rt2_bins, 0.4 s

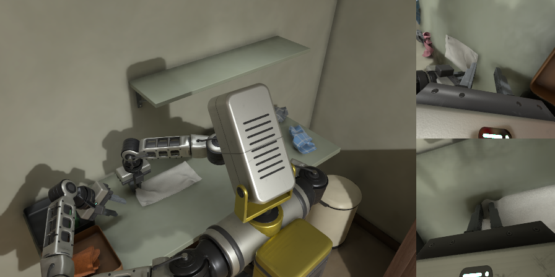R 558 93 15, 19 -4 -98, -6 -100 3, 16. L 466 207 65, -4 -67 -74, 4 74 -67, 40. Base. Camera -303 468 917, 61 -52 -60, -65 -76 0

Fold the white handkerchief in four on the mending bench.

0 128 125 128 128 127 128 230 128 128 128 128 128 128 163 128 128 128
